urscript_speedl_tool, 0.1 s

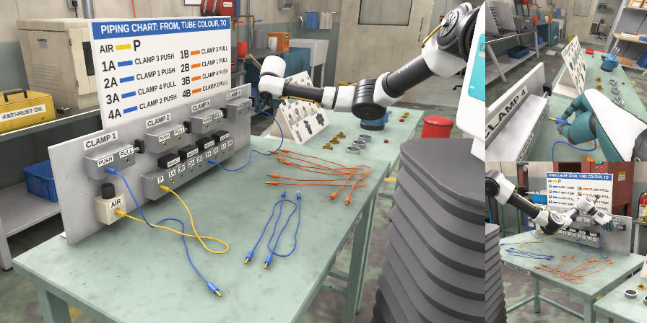R 65 348 1348, -41 88 26, 55 0 83, 1, tips 17 36 124, 16 57 125, 7 45 63, -10 43 56, -22 42 51. Base. Camera 528, 0 38 92, 100 -1 0

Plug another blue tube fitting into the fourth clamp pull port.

speedl(in_tool([0.013, 0.006, 0.009, 0.00, 0.00, 0.00]), a=5)
rq_move(255)
set_thumb([0.000, 0.000, 0.000])
set_index([0.000, 0.000, 0.000])
set_middle([0.000, 0.000, 0.000])
set_ring([0.000, 0.000, 0.000])
set_little([0.000, 0.000, 0.000])
set_base([0.000, 0.000, 0.00])
